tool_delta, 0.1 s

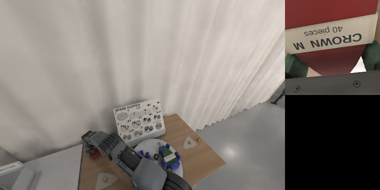R -396 822 421, 0 100 0, 95 0 31, 79. Base. Camera 1643, 0 54 84, 100 0 0

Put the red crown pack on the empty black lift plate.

R500500493500500500491 B500500500
